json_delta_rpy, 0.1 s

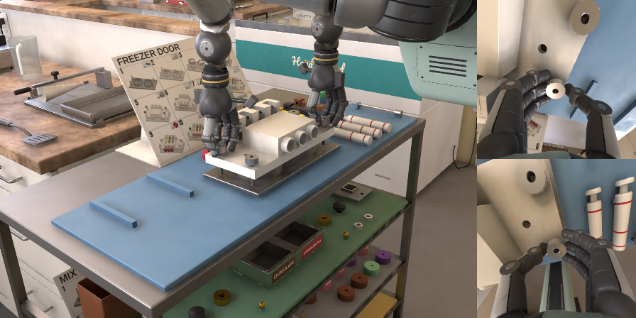R 446 -151 95, 0 0 -100, -20 -98 0, 24, tips 0 -22 145, 23 17 146, 0 20 147, -23 16 146. L 542 140 96, 0 0 -100, -25 97 0, 24, tips 0 20 145, 23 -18 146, 0 -22 147, -23 -16 146. Base. Camera -230 930 566, 61 -67 -42, -75 -66 -4

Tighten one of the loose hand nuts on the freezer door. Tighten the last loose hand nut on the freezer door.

{"right": {"position": {"x": -0.2, "y": -0.3, "z": 0.0}, "rotation": {"roll": 0.0, "pitch": 0.0, "yaw": -12.9}, "grip": 0.07}, "left": {"position": {"x": -0.2, "y": -0.3, "z": 0.1}, "rotation": {"roll": 0.0, "pitch": 0.0, "yaw": -13.0}, "grip": 0.07}}
